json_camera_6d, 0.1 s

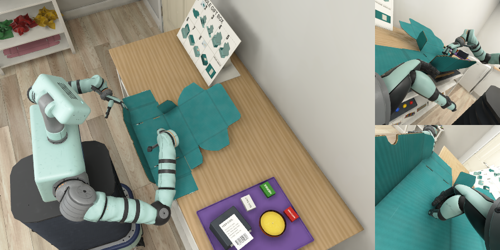R -122 78 1544, -6 54 84, -20 -83 52, 9, tips 14 29 105, 18 50 105, 3 50 105. L -344 -44 1614, 6 97 -24, -100 5 -3, 73, tips 13 10 103, 18 -76 106, 4 -75 105. Base. Camera 2202, 1 -54 -84
{"right": {"position": [-0.122, 0.078, 1.544], "rotation": [-0.979, 0.131, -0.158, -0.195, -0.834, 0.517], "gripper": 0.009, "thumb": [0.014, 0.029, 0.105], "index": [0.018, 0.050, 0.105], "middle": [0.003, 0.050, 0.105]}, "left": {"position": [-0.344, -0.044, 1.614], "rotation": [0.019, -0.241, -0.970, -0.998, 0.053, -0.033], "gripper": 0.073, "thumb": [0.013, 0.010, 0.103], "index": [0.018, -0.076, 0.106], "middle": [0.004, -0.075, 0.105]}, "base": [0.000, 0.000, 0.000]}

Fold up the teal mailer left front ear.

{"right": {"position": [-0.122, 0.085, 1.554], "rotation": [-0.978, 0.125, -0.165, -0.194, -0.832, 0.520], "gripper": 0.026, "thumb": [0.017, 0.019, 0.107], "index": [0.018, 0.051, 0.105], "middle": [0.002, 0.066, 0.110]}, "left": {"position": [-0.319, -0.056, 1.611], "rotation": [0.031, -0.249, -0.968, -0.997, 0.054, -0.046], "gripper": 0.055, "thumb": [0.013, -0.001, 0.105], "index": [0.018, -0.071, 0.106], "middle": [0.004, -0.067, 0.105]}, "base": [0.000, 0.000, 0.000]}
